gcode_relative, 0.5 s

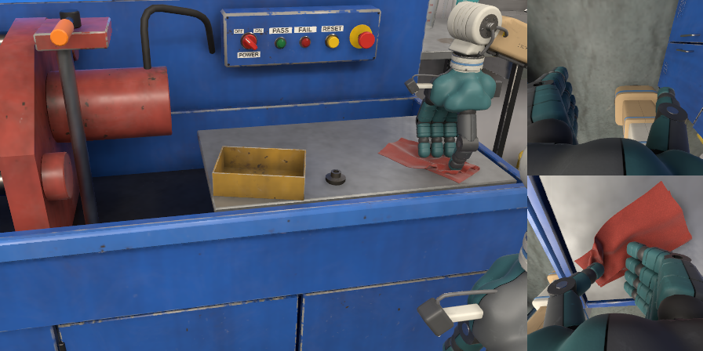R 385 -369 27, 1 2 -100, -13 -99 -2, 40, tips 0 -35 180, 43 31 183, 14 31 183, -14 31 183, -43 31 183. L 659 241 47, 0 0 -100, 0 -100 0, 156, tips 0 97 180, 43 -93 183, 14 -93 183, -14 -93 183, -43 -93 183. Camera 968 536 495, -18 -87 -46, -98 20 1

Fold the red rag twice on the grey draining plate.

T1 G91 G1 X0.5 Y1.9 Z1.0 A-0.5 B0.1 C0.0 S52.5
T1 M100 (thumb) 0.0 -3.7 -0.5
T1 M100 (index) 0.0 4.9 -0.2
T1 M100 (middle) 0.0 4.9 -0.1
T1 M100 (ring) 0.0 5.7 -0.6
T1 M100 (little) 0.0 5.7 -0.6
